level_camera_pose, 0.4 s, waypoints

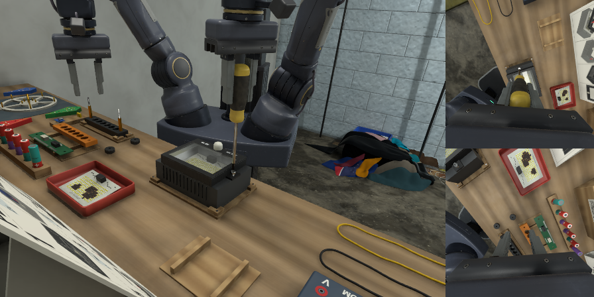R -306 192 689, 0 100 0, -89 0 -46, 39. L 33 140 511, 0 100 0, -88 0 -47, 29. Base. Camera 1163, 2 43 90, 100 -5 0
R424548422500600500411500454039 L508535378500600500412500453029 B500500500

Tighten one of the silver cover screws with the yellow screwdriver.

L509535378500600500484500401000
